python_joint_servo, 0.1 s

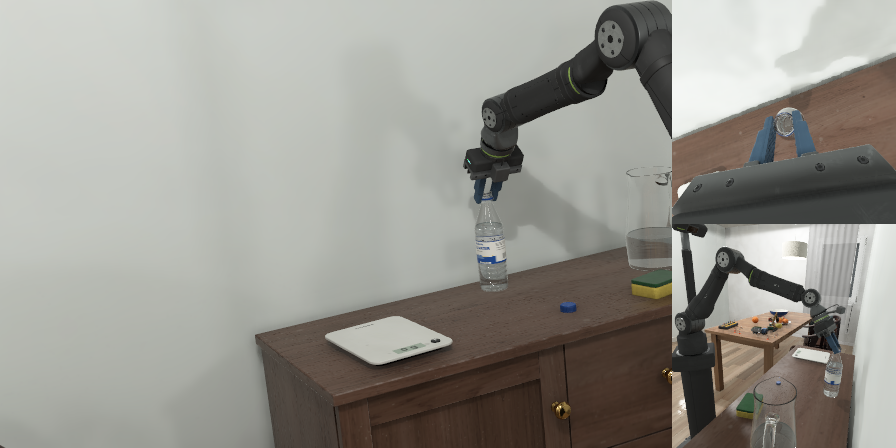R joints -48 47 59 -8 41 -165, 559 571 1008, 44 35 -83, 62 -79 0, 25. Camera -1491 32 1421, 90 39 -20, 37 -92 -12
arm.servo_j([-0.841, 0.813, 1.031, -0.146, 0.715, -2.885])
arm.gripper.move(0.025)

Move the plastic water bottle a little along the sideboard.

arm.servo_j([-0.843, 0.782, 1.042, -0.145, 0.732, -2.887])
arm.gripper.move(0.000)
